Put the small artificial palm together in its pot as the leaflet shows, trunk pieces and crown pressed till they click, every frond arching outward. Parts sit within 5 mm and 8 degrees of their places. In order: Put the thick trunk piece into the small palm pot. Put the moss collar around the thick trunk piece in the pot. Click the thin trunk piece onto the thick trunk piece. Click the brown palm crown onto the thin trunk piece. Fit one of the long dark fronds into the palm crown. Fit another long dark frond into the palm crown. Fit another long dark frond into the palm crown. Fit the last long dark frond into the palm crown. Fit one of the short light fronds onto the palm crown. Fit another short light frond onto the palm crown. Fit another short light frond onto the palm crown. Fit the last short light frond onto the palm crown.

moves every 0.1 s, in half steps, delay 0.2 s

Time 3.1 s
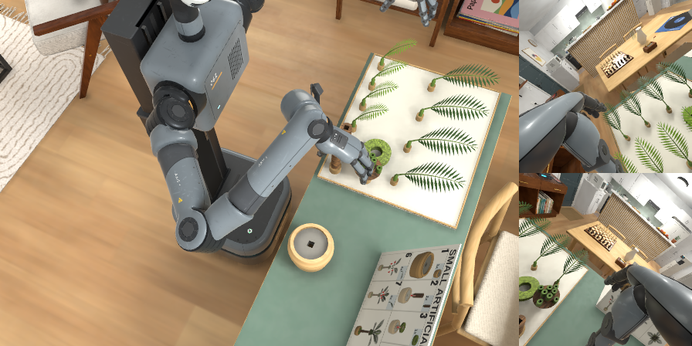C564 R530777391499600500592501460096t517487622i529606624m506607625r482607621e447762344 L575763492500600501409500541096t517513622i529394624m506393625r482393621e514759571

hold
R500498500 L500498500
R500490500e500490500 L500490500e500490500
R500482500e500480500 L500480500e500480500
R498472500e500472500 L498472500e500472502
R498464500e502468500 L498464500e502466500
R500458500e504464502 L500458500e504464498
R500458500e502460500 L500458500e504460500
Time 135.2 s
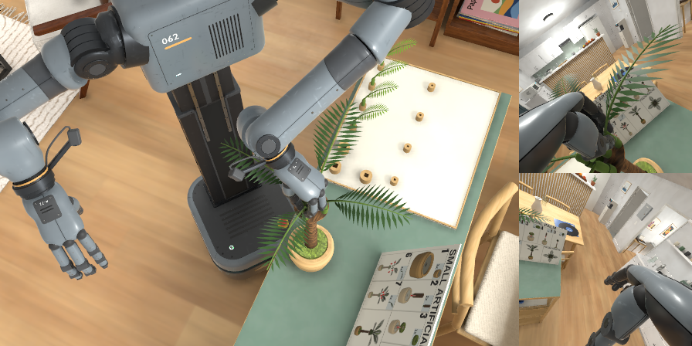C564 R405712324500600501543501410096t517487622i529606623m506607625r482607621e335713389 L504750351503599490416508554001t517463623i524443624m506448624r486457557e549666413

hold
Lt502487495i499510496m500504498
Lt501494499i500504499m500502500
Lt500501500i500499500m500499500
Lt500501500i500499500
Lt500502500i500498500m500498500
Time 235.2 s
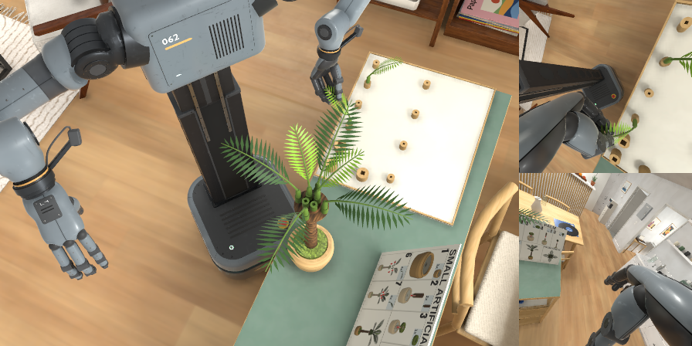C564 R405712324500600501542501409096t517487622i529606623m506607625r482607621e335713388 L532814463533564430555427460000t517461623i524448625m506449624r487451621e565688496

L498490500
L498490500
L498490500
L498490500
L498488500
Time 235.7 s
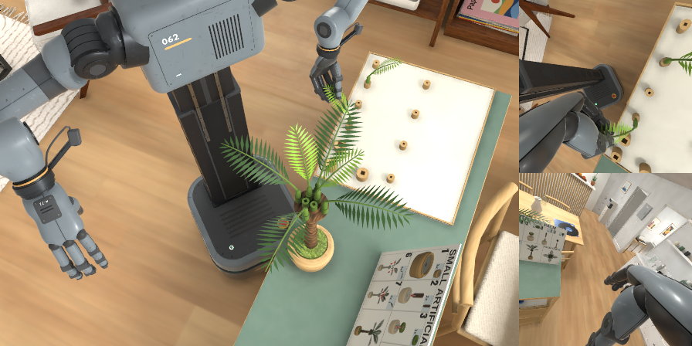C564 R405712324500600501542501409096t517487622i529606623m506607625r482607621e335713388 L532812463533564430555427460000t517461623i524448625m506449624r487451621e565686496

L500488500
L500488500
L498488500
L500488500
hold
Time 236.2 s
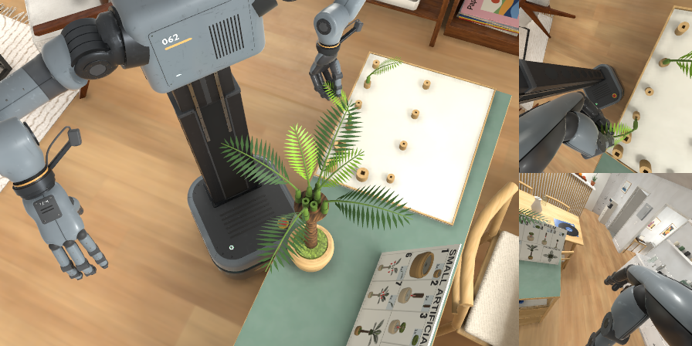C564 R405712324500600501542501409096t517487622i529606623m506607625r482607621e335713388 L531808463533564430555427460000t517461623i524448625m506449624r487451621e564682497

L500498500
hold
Li498521490m500504498r500504498
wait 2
L500492498
L502480494500498500500
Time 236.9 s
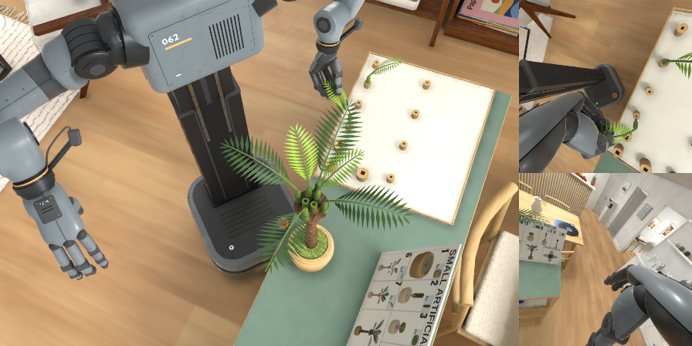C564 R405712324500600501542501409096t517487622i529606623m506607625r482607621e335713388 L531808464533563430555427460000t517461623i524448625m506449624r487451621e564680497

L513470475498494500500
L527466447494488498500
L540464424490484497500
L549462407486484495500
L554460397484486495500
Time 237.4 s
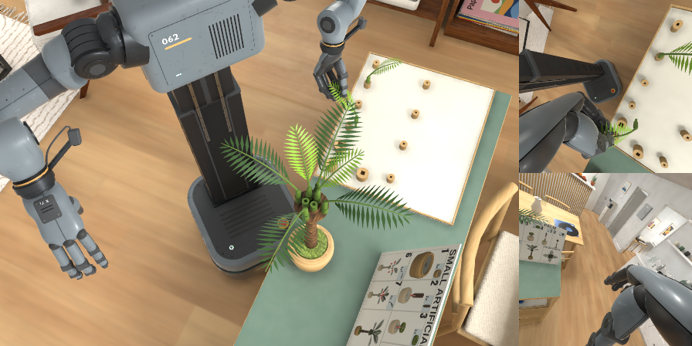C564 R405712324500600501542501409096t517487622i529606623m506607625r482607621e335713388 L536801456538561430557425465000t517461623i524448625m506449624r487451621e562674497

L554458395482486495500
L554456397480486495500
L554452399480486497500
L552448401480486499500
L550446401478484499500
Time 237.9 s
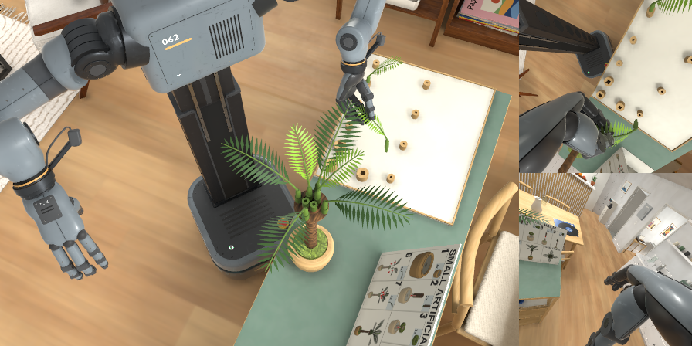C564 R405712324500600501542501409096t517487622i529606623m506607625r482607621e335713388 L551789428550548428557419485000t517461623i524448625m506449624r487451621e560670496

L546440400478484499500
L542434402478486501500t505471486m500503499
L535428404478486503500
L531422408476484505500
L525418409476484505500
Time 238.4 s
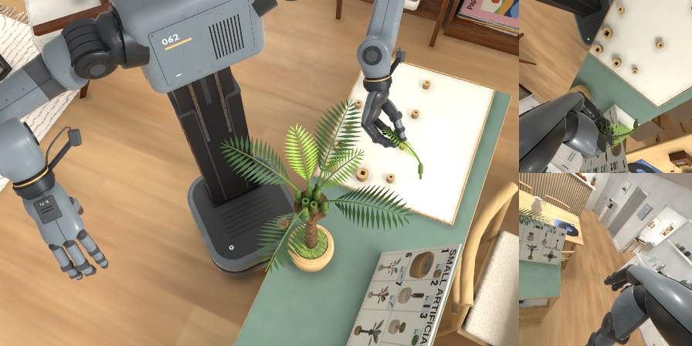C564 R405712324500600501542501409096t517487622i529606623m506607625r482607621e335713388 L565772401560535428558419510000t517461623i524448625m506449624r487451621e561670494

L523414411478486505500
L517412413478486507500
L509410414478486507500
L501408418480486507500
L490404423481486509500
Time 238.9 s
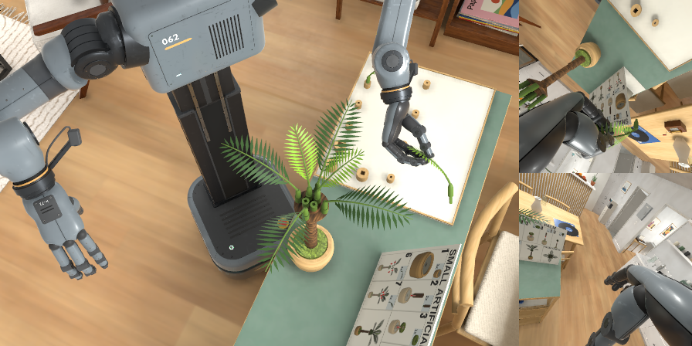C564 R405712324500600501542501409096t517487622i529606623m506607625r482607621e335713388 L572748377568523431560428535000t517461623i524448625m506449624r487451621e563672492

L480402425481488509500
L472404426485490509500e521518451
L460406432489492509500e521516443
L446406435492494508500e520516431
L429414442498496508500
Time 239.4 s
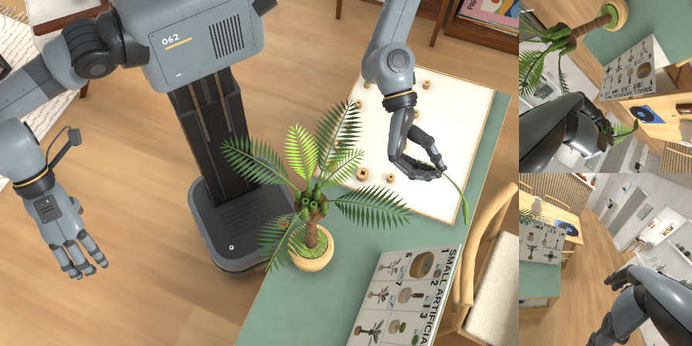C564 R405712324500600501542501409096t517487622i529606623m506607625r482607621e335713388 L568722356574519436560440552000t517461623i524448625m506449624r487451621e568677483

L413418449502498508500
L400430460510502509500
L389442472516504507500
L381456483520504507500i498522489
L376474493526504507500e472476390
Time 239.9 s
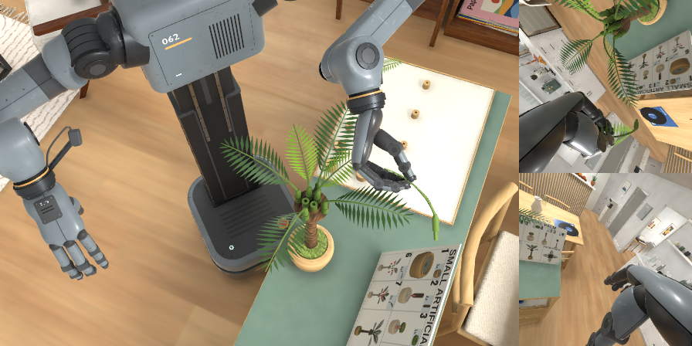C564 R405712324500600501542501409096t517487622i529606623m506607625r482607621e335713388 L545701343573527438564443551000t517461623i524448625m506449624r487451621e572680460

L380492505534504508500e462470396
L381508513540502508500e452472397
L387524522544500506500
L394536528550498505500
L416540525548496503500
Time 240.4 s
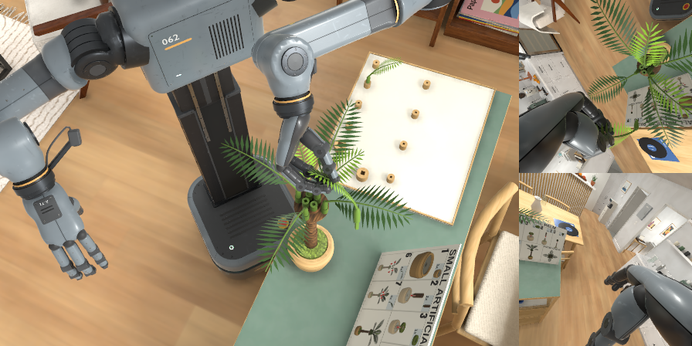C564 R405712324500600501542501409096t517487622i529606623m506607625r482607621e335713388 L509700344569552450570434528000t517461623i524448625m506448624r487451621e561673425

L441542517542494500500
L467540510530492500500
L486534505516496501500
L498522502
L502510502
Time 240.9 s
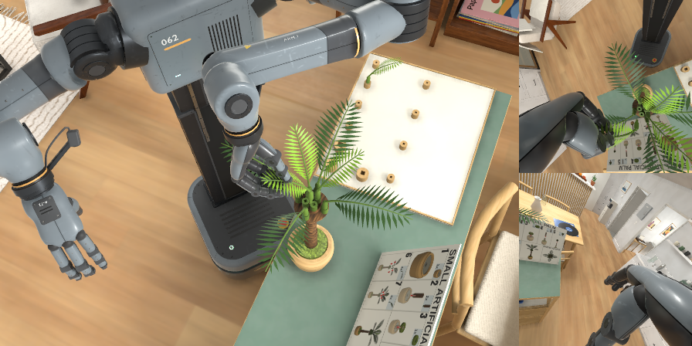C564 R405712324500600501542501409096t517487622i529606623m506607625r482607621e335713388 L494710349571565472569429509000t517461623i524448625m506448624r487451621e550673411

hold
hold
L498500502500498500500
L495504510500498502500
L493508520498498502500
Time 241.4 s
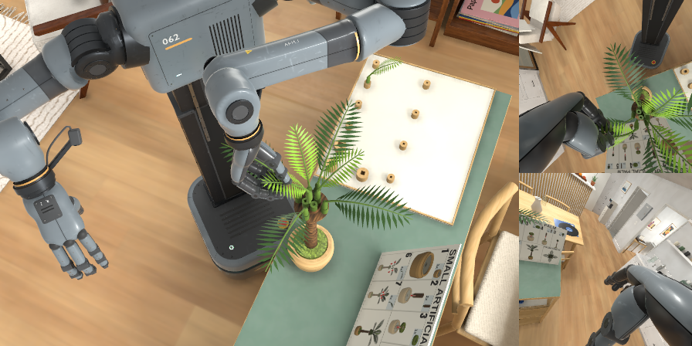C564 R405712324500600501542501409096t517487622i529606623m506607625r482607621e335713388 L494712349570566473570429508000t517461623i524448625m506448624r487451621e549674410

L495512520498498502500
L497516514
L498516506
L498514500
L498510498
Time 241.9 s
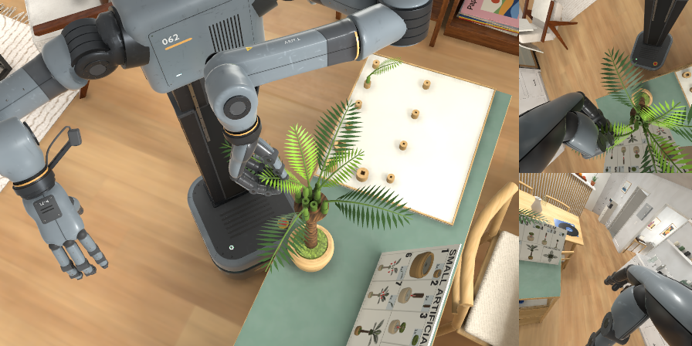C564 R405712324500600501542501409096t517487622i529606623m506607625r482607621e335713388 L493716353570567473571430510000t517461623i524448625m506448624r487451621e551676411

hold
hold
hold
hold
hold
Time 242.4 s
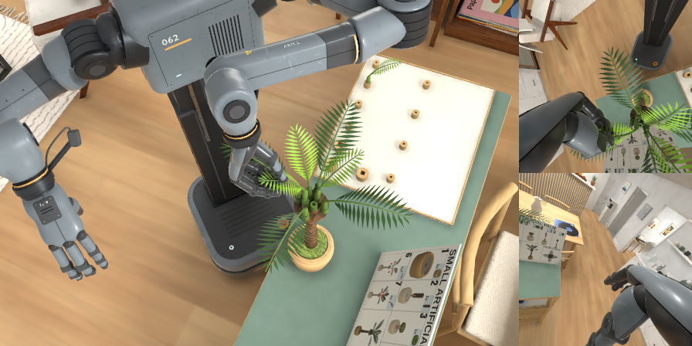C564 R405712324500600501542501409096t517487622i529606623m506607625r482607621e335713388 L493717353570567473571430510000t517461623i524448625m506448624r487451621e551676410

hold
L500498502
hold
hold
L502500500
Lt504471486i498523488m500502499
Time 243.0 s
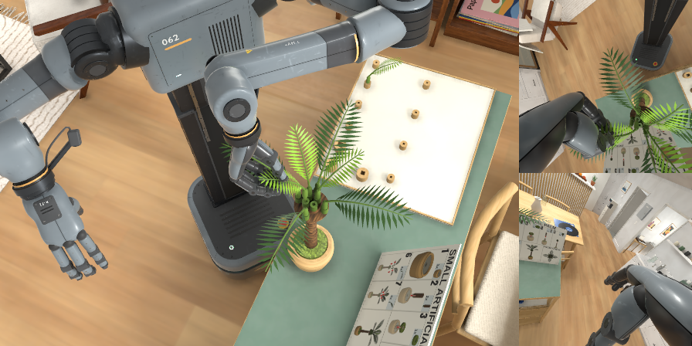C564 R405712324500600501542501409096t517487622i529606623m506607625r482607621e335713388 L493717353570567473571430510000t517461623i524448625m506448624r487451621e551676411

L500502500
L498506500500500502500
L498510500
L500510500
L502510500
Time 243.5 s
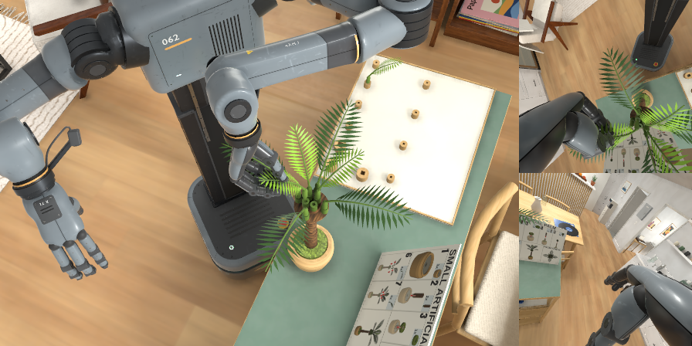C564 R405712324500600501542501409096t517487622i529606623m506607625r482607621e335713388 L493718353569567473571431510000t517461623i524448625m506448624r487451621e551677411

L502510500
L500510502
L500510502
L500510500
L500510500
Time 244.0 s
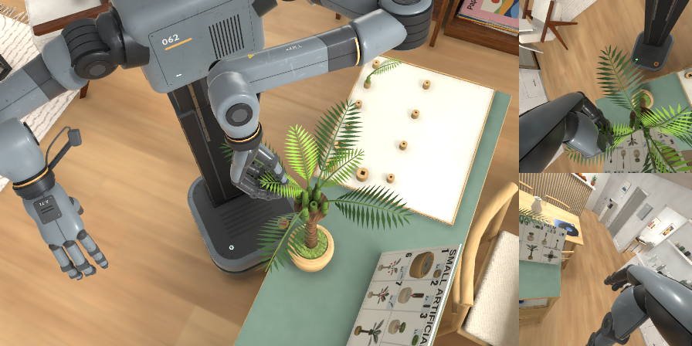C564 R405712324500600501542501409096t517487622i529606623m506607625r482607621e335713388 L493721353569567473571431510000t517461623i524448625m506448624r487451621e551678411

L500510500
L502510502e502498502
L502510502
L502508502
L500508502
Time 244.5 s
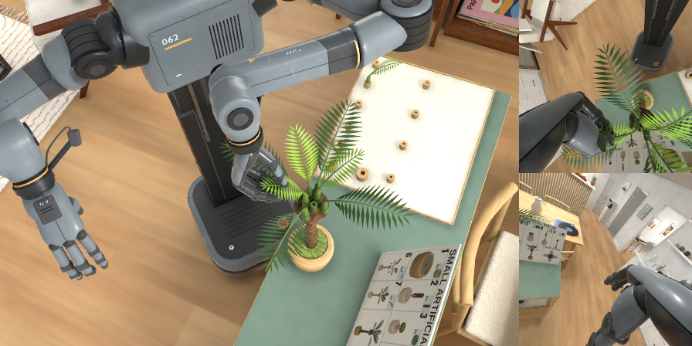C564 R405712324500600501542501409096t517487622i529606623m506607625r482607621e335713388 L493724353569567473571431510000t517461623i524448625m506448624r487451621e552679411

L500504500
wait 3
Lt502485494i499512495m500501500r500502499
L502500500t500499500i500501500m500501500r500501500
Lt500501500i500499500m500499500r500499500
Lt500501500i500498500m500498500r500498500
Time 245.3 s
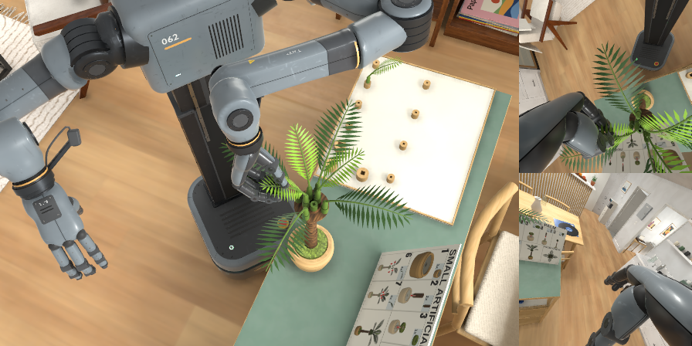C564 R405712324500600501542501409096t517487622i529606623m506607625r482607621e335713388 L493725353569567473571431510000t517462623i524448625m506448624r487451621e552679411

Lt500501499i500498499m500497499r500497500
L502500500t500502500i500497500m500496500r500497500
Lt500508500i501486500m500490500r499489500
Lt500511501i501487500m500488501r499485500
Lt500507500i501491499r499488500
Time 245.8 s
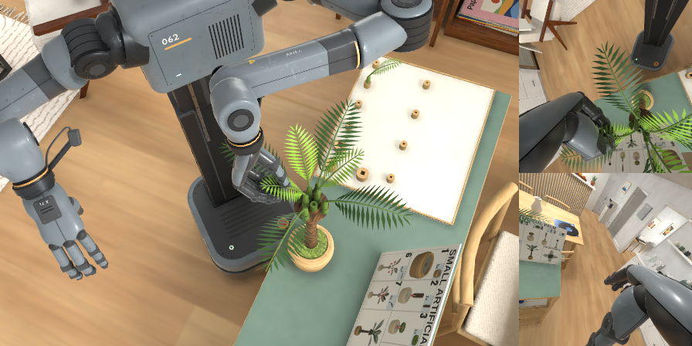C564 R405712324500600501542501409096t517487622i529606623m506607625r482607621e335713388 L493725353569567473571431510003t517465623i524445625m506445624r487448621e552679411

hold
L498498502r500498500
L484484507
L467468512
L455458517
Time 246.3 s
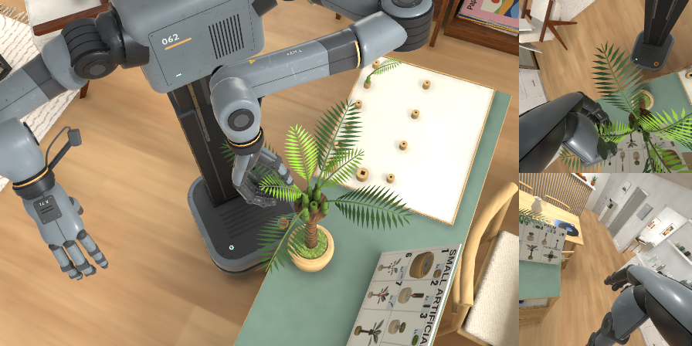C564 R405712324500600501542501409096t517487622i529606623m506607625r482607621e335713388 L493724353569567473571431510023t517473623i525434624m506434625r486434621e552679411

L451452521t500503501i500497501m500497500r500497500
L455454521500498502500t500505501i500495501m500495500r500495500
L469458522500494506500t500504500i500495500
L497462524499484518500
L526464528500472530500
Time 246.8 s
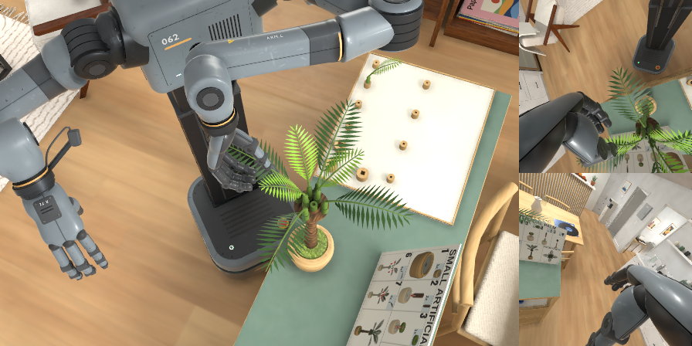C564 R405712324500600501542501409096t517487622i529606623m506607625r482607621e335713388 L482714358569568473572431510028t517476624i526431625m506431625r485431621e545673407

L564466534502460532500
L594470539504450530500e575504588
L612480542507444524500e574504604
L618488541507444516500e564504610
L616498541507446510500e550502611
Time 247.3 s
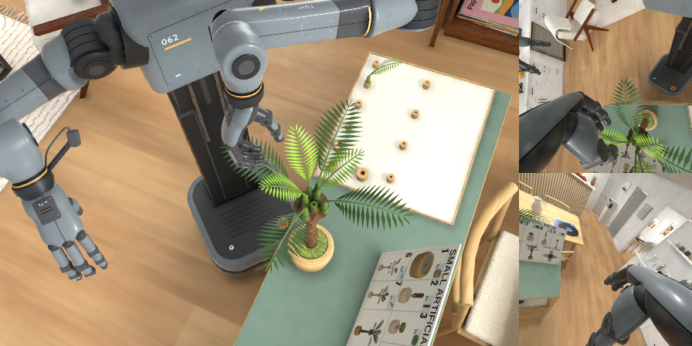C564 R405712324500600501542501409096t517487622i529606623m506607625r482607621e335713388 L491705367556583492580449533033t517478623i526428624m506429625r485428621e558673420

L614506540510446509500
L612516542510446505500
L612526542512446503500
L608538546514446501500
L599548550516448501500
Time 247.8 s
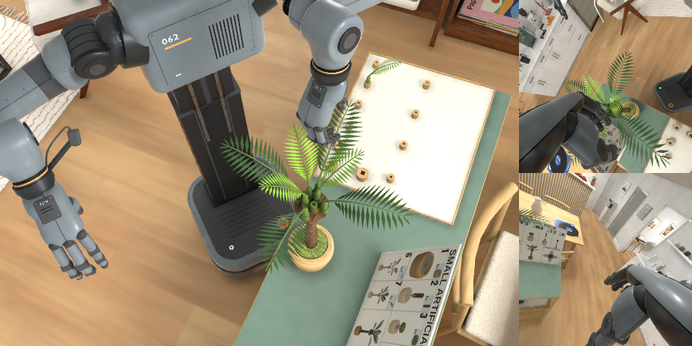C564 R405712324500600501542501409096t517487622i529606623m506607625r482607621e335713388 L522705380542588524559454566033t517478623i526428624m506429625r485428621e570674450

L589560553518452499500
L581570555520454499500
L573578556520458497500
L569584558520462497500
L561586562518464497500
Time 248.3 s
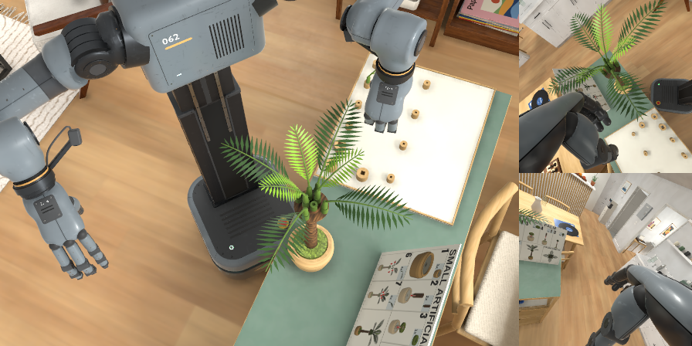C564 R405712324500600501542501409096t517487622i529606623m506607625r482607621e335713388 L547719395522582553524443579033t517478623i526428624m506429625r485428621e570674472

L555588563518466495500
L550588567516468495500
L548588567514468495500
L542586572514470493500
L538586578514472493500
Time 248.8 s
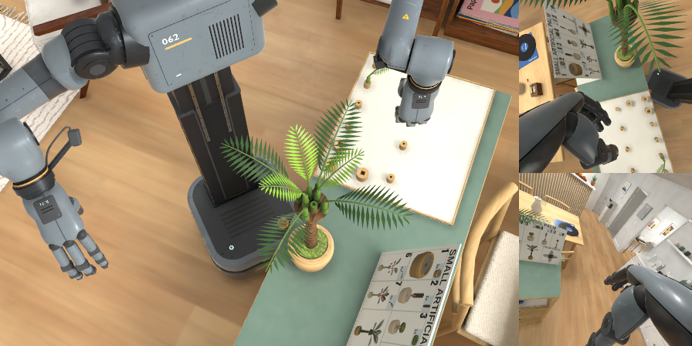C564 R405712324500600501542501409096t517487622i529606623m506607625r482607621e335713388 L562743413502571571496429571033t517478623i526428624m506429625r485428621e567674483

L538586580512474493500
L538584580509474490500
L533580584507474490500
L529576588507476490500
L525576592507476488500
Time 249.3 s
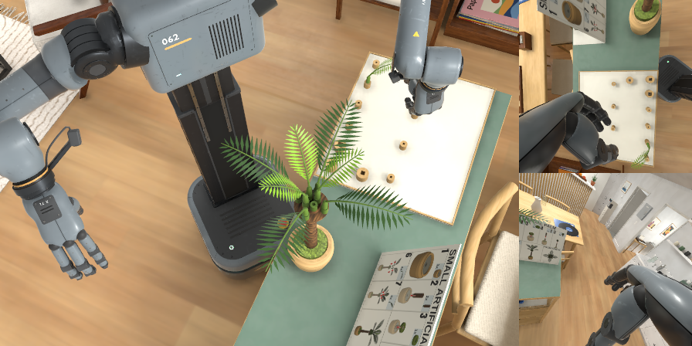C564 R405712324500600501542501409096t517487622i529606623m506607625r482607621e335713388 L572766434485562577473422557033t517478623i526428624m506429625r485428621e565673489

L523576595505476488500
L519576595501478488500
L513574593497478488500
L509566587495480490500
L504556574494484494500
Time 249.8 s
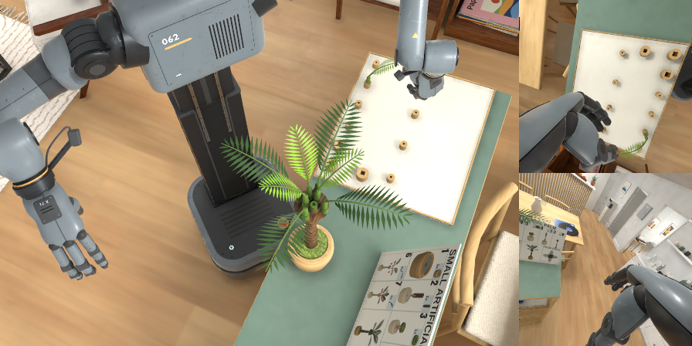C564 R405712324500600501542501409096t517487622i529606623m506607625r482607621e335713388 L578787459473560576454423544033t517478623i526428624m506429625r485428621e563672492

L497542554494490496500
L492528534
L493514516
hold
hold
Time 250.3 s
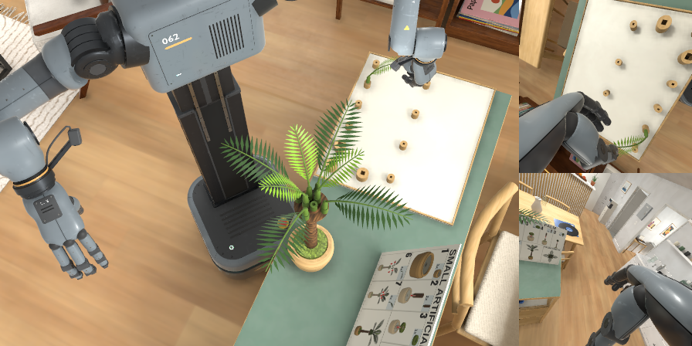C564 R405712324500600501542501409096t517487622i529606623m506607625r482607621e335713388 L578801477467564569445427541033t517478623i526428624m506429625r485428621e563673494

hold
L491514514500498500500t500497500i500502500m500503500r500503500
L482530529t500495500i500504500m500505500r500505500
L480538539i500504500
L480538541t500499500i500500501m500501500
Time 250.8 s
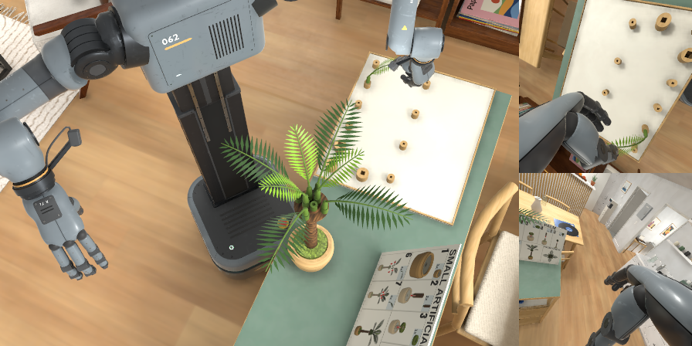C564 R405712324500600501542501409096t517487622i529606623m506607625r482607621e335713388 L577803478467564569444428541032t517478623i526428624m506429625r485429621e563674494

L482536539t500494499i500503499m500502499
L482534533t500499500i500502500m500501500
L486526527t500497499i500503499m500502499
L489518519t501493498i500505499m500503499
L493508512t500502500i500500501m500499500
